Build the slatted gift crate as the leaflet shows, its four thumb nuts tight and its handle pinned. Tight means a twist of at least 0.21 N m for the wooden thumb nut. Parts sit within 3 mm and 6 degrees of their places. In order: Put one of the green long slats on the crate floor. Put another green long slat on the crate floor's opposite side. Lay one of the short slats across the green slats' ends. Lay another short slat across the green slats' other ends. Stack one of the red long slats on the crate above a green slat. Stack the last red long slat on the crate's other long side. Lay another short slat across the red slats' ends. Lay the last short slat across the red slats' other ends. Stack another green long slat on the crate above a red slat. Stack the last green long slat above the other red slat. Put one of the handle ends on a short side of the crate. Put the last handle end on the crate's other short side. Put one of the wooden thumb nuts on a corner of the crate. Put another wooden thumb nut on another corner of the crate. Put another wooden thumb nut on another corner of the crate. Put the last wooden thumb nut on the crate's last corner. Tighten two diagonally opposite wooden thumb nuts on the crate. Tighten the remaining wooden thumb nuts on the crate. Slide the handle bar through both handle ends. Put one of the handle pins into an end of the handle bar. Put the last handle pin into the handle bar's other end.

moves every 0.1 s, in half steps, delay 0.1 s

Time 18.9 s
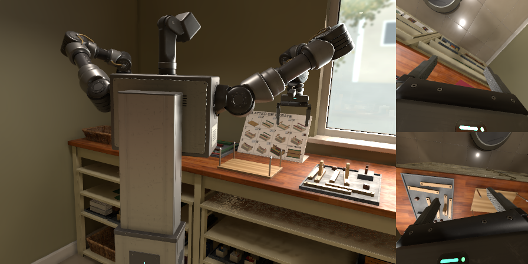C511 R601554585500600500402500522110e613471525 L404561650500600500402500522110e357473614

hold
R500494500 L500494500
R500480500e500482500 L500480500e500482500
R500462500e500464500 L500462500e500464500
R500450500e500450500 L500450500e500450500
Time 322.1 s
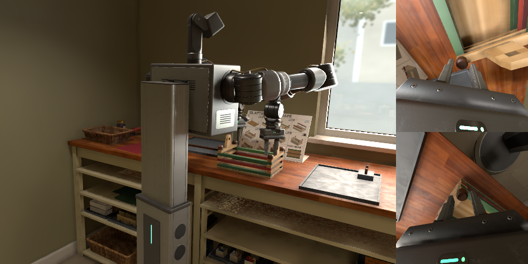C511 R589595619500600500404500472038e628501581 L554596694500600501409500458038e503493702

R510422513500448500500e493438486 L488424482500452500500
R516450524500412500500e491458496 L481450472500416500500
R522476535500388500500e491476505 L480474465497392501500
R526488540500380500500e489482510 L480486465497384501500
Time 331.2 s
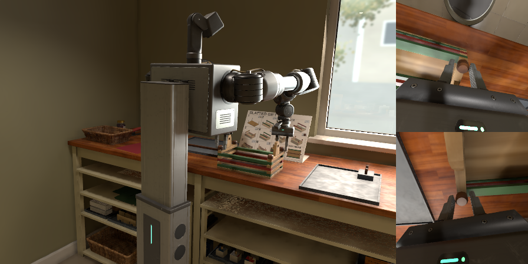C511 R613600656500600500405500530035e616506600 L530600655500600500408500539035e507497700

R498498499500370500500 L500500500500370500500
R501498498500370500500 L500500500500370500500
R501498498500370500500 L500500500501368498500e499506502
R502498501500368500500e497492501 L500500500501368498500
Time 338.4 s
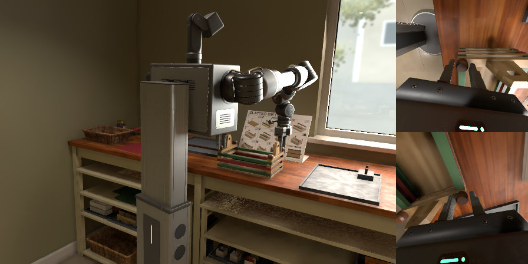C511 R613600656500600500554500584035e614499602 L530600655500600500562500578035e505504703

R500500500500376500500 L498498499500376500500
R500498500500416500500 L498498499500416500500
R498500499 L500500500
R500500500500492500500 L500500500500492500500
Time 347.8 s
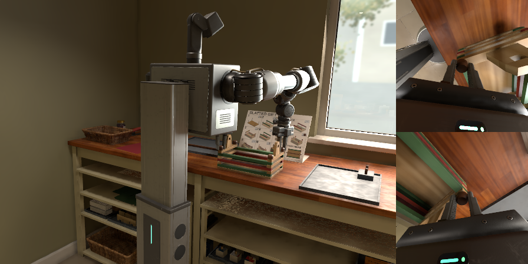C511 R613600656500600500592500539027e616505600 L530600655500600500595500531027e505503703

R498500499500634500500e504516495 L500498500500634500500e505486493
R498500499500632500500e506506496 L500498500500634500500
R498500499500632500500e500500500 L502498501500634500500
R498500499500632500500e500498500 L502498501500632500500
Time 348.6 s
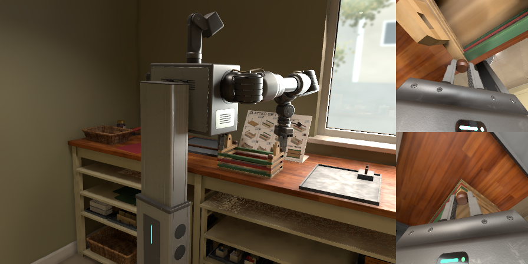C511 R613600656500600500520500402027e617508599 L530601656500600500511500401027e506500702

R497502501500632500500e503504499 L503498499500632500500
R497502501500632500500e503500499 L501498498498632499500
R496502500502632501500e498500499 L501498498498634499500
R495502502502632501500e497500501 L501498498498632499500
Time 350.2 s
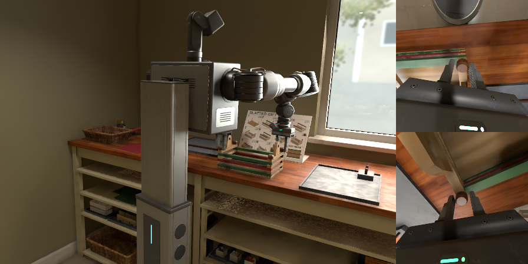C511 R613601656500600500428500569035e617510600 L531600655500600500435500576035e508496700

R499494502500370500500e494464504 L497496501500370500500
R500500500500368500500 L498500499500368500500
R500502500500368500500 L500500500500368500500e499504502
R500502500500368500500 L500502500500368500500
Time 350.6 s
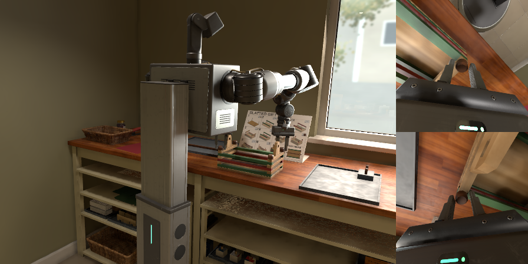C511 R613601656500600500401500485035e615504601 L530600655500600500400500495035e507498701

R500498500500368500500 L499500502500368500500
R499500497500368500500e497492501 L498500499500368500500
R498498499500368500500e501500498 L500498500500366500500e500504500
R501500498500368500500e503506497 L501500498500366500500
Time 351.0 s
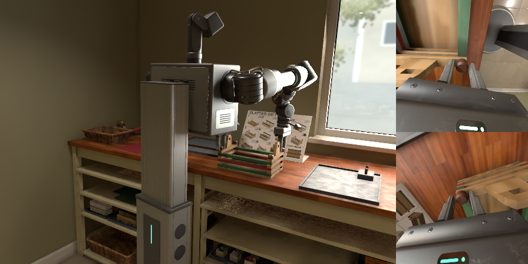C511 R613600656500600500440500420035e614499602 L530600655500600500432500427035e506499701

R502498501500366500500e499502502 L503500499500366500500
R502500501500368500500e500502500 L500502500500368500500
R500498500500368500500e500500500 L499500502500368500500
R498500499500368500500e501498498 L497500501500368500500
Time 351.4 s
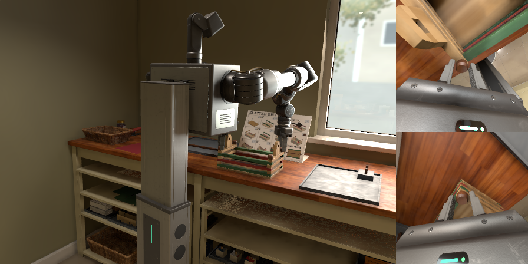C511 R613600656500600500524500403035e614500602 L531600655500600500515500401035e506500702

R498498499500368500500e500498500 L500498500500368500500
R498500499500366500500e500500500 L501498498502368501500
R500500500500368500500e500500500 L501500498502368501500
R500502500500368500500e500500500 L500500500500368500500
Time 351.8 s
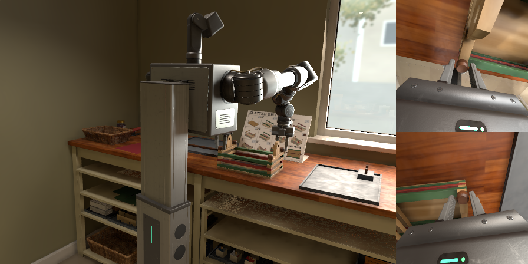C511 R612600656500600500594500467035e614500602 L530600655500600500591500458035e505502702

R500500500500368500500e500500500 L500500500500366500500
R499500502500366500500e503504497 L500500500500366500500
R500500500500368500500 L500500500500368500500
R503500499500368500500e500500500 L500498500500370500500
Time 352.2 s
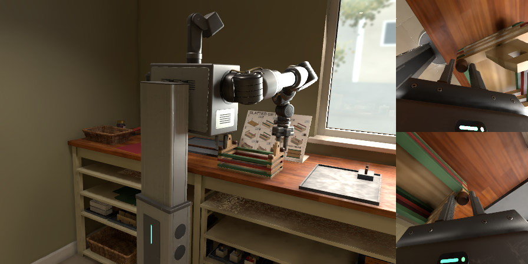C511 R612601656500600500585500552035e614500602 L530600655500600500590500544035e505503703

R500498500500368500500 L500500500500368500500
R500500500500368500500 L500500500500368500500
R499498502500368500500 L500500500500366500500e500504500
R500500500500394500465 L500500500500392500465
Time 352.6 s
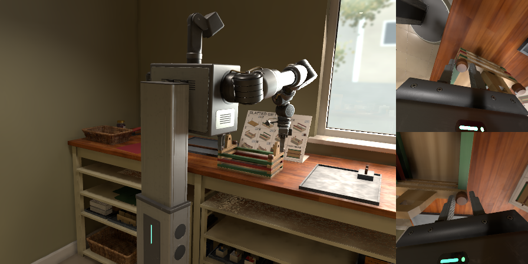C511 R613601656500600500514500599035e613498602 L531600656500600500523500597035e505505703

R498500499500440500500 L500500500500440500500
hold
L500500500
hold
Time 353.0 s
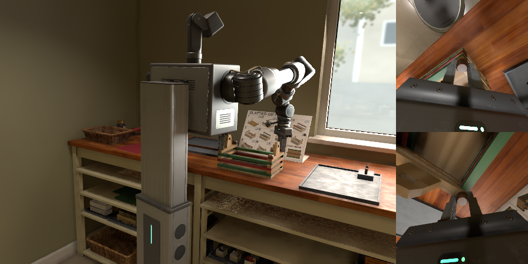C511 R613601656500600500476500597026e611495604 L531600655500600500486500599026e505505703

hold
R501500503500526500500 L500500500500526500500
R501500503500572500500 L500500500500572500500
R501500503500612500500 L500500500500612500500
R502500501500630500500 L498500499500628500500e504490495
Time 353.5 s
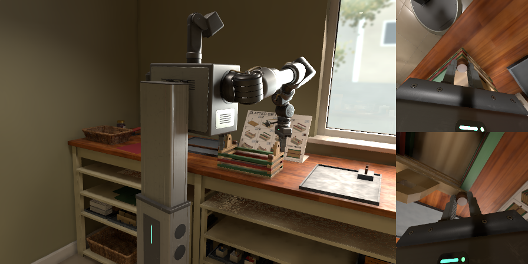C511 R613601656500600500486500599026e612496603 L531600655500600500496500600026e505505703

R502500501500634500500 L498500499500632500500
R500498500500632500500 L497500501500632500500
R500500500500630500500 L497500501500630500500
R500500500500630500500 L499500502500630500500e501490498
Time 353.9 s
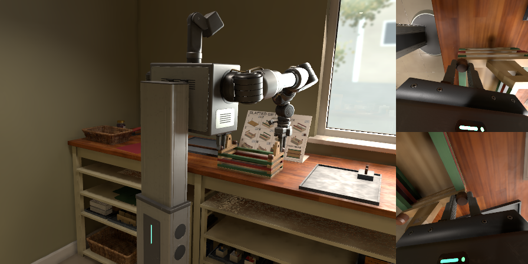C511 R613601656500600500573500568026e615502601 L531600655500600500579500561026e505504703

R500500500500630500500 L499502502500630500500
R498500499500630500500e507522494 L499502502500630500500
R498500499500630500500e507512494 L499500502500630500500
R497500501500630500500e500502500 L499500502500630500500
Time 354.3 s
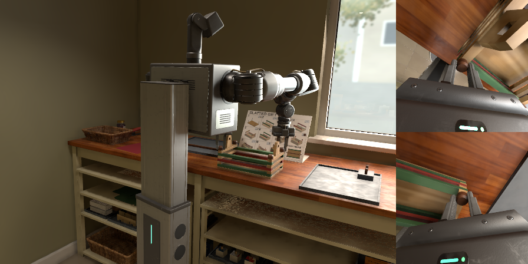C511 R613601656500600500599500488026e616508600 L530600655500600500598500479026e505503703

R497500501500632500500 L499500502500632500500
R496500500500630500500e503500499 L500500500500630500500e503490497
R496500500500630500500e503496499 L500500500500630500500
R496500500500630500500e500498500 L502500501500630500500
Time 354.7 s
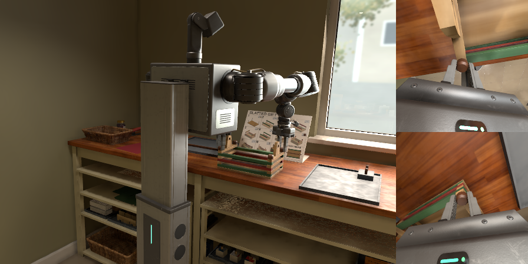C511 R613601656500600500554500416026e617509599 L530600655500600500547500412026e506501702

R495500502500630500500e499498502 L502500501500632500500
R495500502500630500500e499498502 L501500498500630500500
R495500502500630500500e499500502 L501500498498632499500
R495500502500632500500e499502502 L498500499498632499500
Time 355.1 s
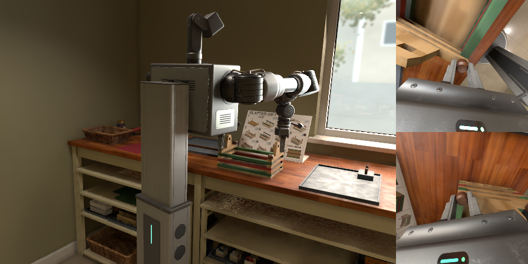C511 R613601656500600500471500404026e617509599 L530600655499600500463500407026e507499701

R497500503500606500500e502498501 L498500499498608499500
R500500500500562500500 L498500499500562500500
L499500497500522500500
hold
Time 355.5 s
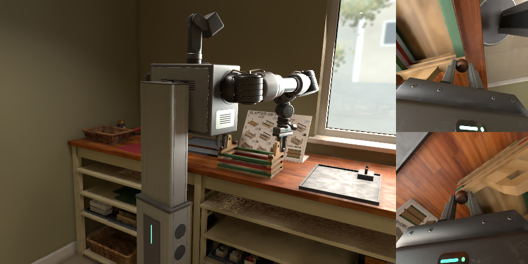C511 R613601656500600500419500442028e616509600 L530601655500600500414500449028e507498701

hold
hold
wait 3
R501500498500534500500e503498499 L498500499500534500500
R499500497500564500500e500498500 L500500500500564500500
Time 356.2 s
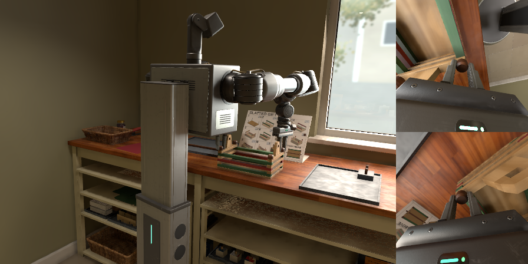C511 R613601656500600500416500446027e617509600 L530601655500600500411500454027e507498701

R498498499500558500500 L500500500500558500500
hold
hold
hold
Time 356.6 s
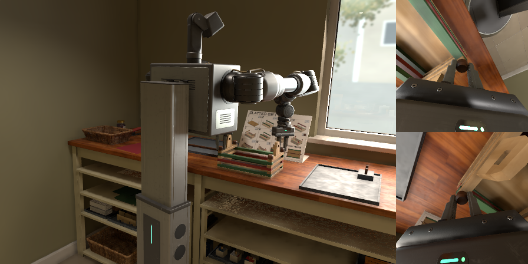C511 R613601656500600500404500473026e617509600 L530601655500600500402500482026e507498701

hold
L500500500500536500500
L499500502500566500500
L499500502500560500500
hold
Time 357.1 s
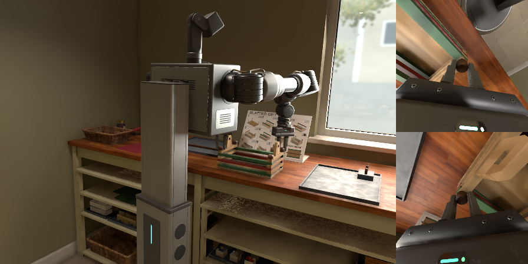C511 R613601656500600500404500473026e617509600 L530601655500600500400500502027e507498701

hold
hold
R498498499502542501500e502500496 L499498497500542500500
R498498499502582501500e500498496 L499498497500582500500
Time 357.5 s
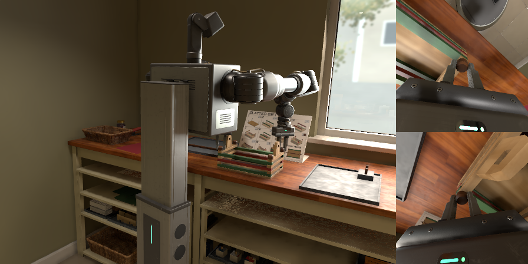C511 R613601656500600500404500473026e617509600 L530601656500600500401500513027e507498701

R500498500500610500500 L499498497500608500500e502488494
R500498500500606500515e500502500 L499498497500604500515
R498498499500570500510 L500498500500570500511
R498498499500530500500 L501498498500532500500
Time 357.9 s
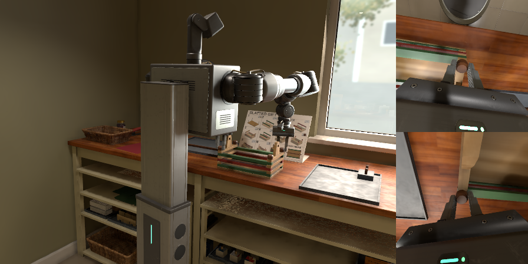C511 R613601656500600500405500532028e617509599 L530601655500600500426500567027e507496700

L498500499
hold
hold
R501500498500476500500
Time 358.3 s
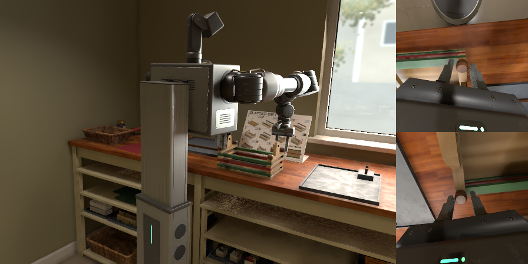C511 R613601656500600500411500545038e617509599 L530600655500600500436500577038e507496700

R501500498500458500462 L500500500
R498500499500462500500
hold
hold
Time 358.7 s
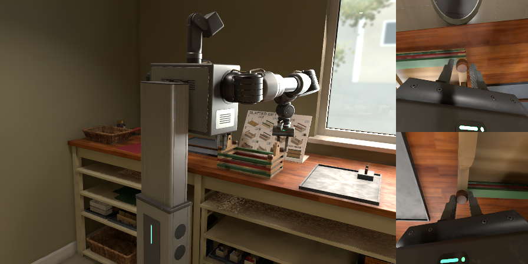C511 R613601656500600500404500527027e617508599 L530600655500600500436500577038e507496700

hold
hold
R500498500500510500500
R500498500500522500500e500496500
R500498500500532500500
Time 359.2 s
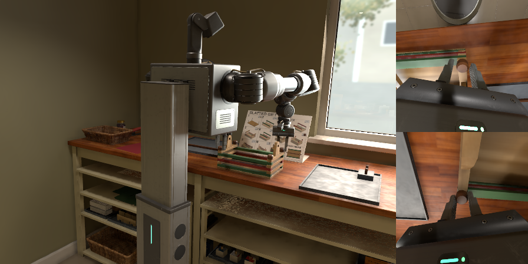C511 R613601656500600500404500527027e617508599 L530600655500600500436500577038e507496700

R499498502500532500500
R499498502500532500500
R497498501500530500500
R496498498500524500500
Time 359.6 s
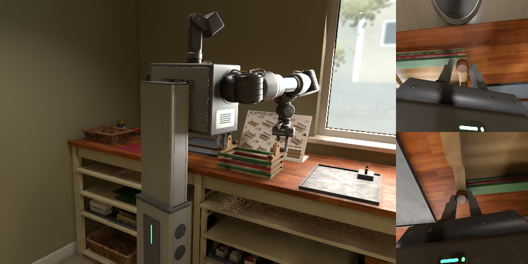C511 R613601656500600500411500546026e617508600 L530600655500600500436500577038e507496700

R496498498500518500500
R498498499500496500500
hold
hold
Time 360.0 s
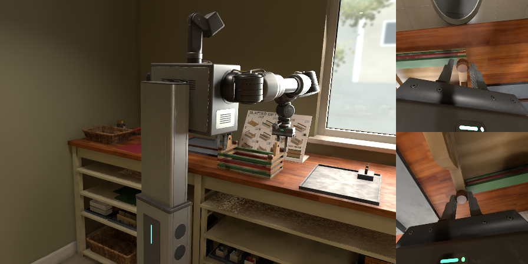C511 R613601656500600500416500555026e617509599 L530600655500600500436500577038e507496700

hold
hold
R500498500500506500500
R500498500500514500500
R500498500500522500500
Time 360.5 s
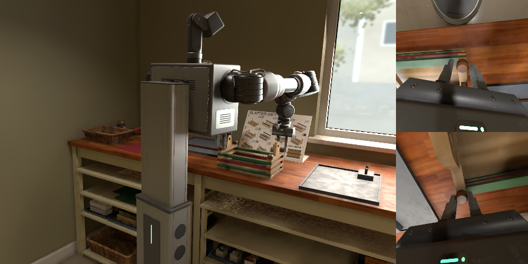C511 R613601656500600500415500552026e617509599 L530600655500600500436500577038e507496700

R500498500500524500500
R500498500500518500500
R498498499500512500500
R498498499500510500500
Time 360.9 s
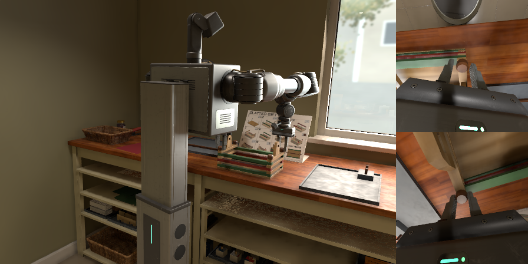C511 R613601656500600500421500562027e617510599 L530600655500600500436500577038e507496700

R498498499500510500500
R498498499500508500500
R497498501500510500500
R497498501500514500500
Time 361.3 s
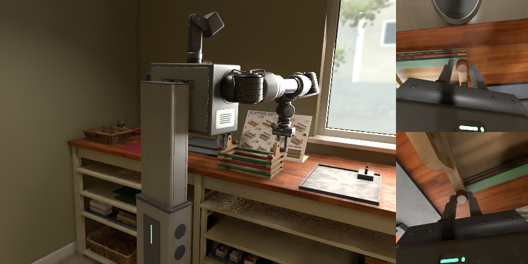C511 R613601656500600500425500566027e617511599 L530600655500600500436500577038e507496700

R499498502500518500500
R499498502500522500500
R499498502500522500500
R500500500500522500500
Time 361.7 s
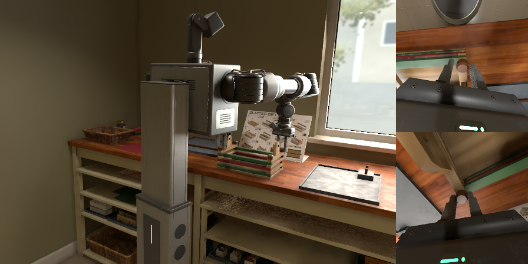C511 R613601656500600500433500574027e617511599 L530600655500600500436500577038e507496700

R500500500500520500500
R498500499500514500500
hold
hold
